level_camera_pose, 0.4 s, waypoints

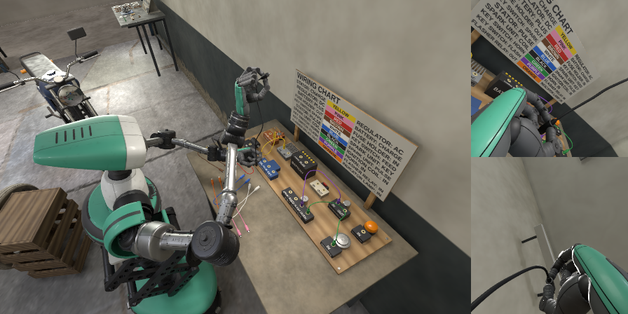R 63 358 678, 86 -47 20, -51 -76 40, 1, tips 18 35 106, 19 57 108, 6 45 63, -10 42 56, -22 41 51. L 31 766 691, 60 1 -80, -80 0 -60, 3, tips 18 -34 106, 18 -59 107, 6 -45 63, -10 -43 56, -22 -42 51. Base. Camera 984, -6 72 69, 100 8 0
R516589420586453520449424540001t500500500i500500500m500500500r500500500l500500500 L508691423560501420420500440003t500500500i500500500m500500500r500500500l500500500 B500500500

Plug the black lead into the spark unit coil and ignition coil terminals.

R516589420586453520449424540000t502518489i504483488l501499501 L508691423560501420420500440014t500509501i499490500m500501505r500502504l501502502
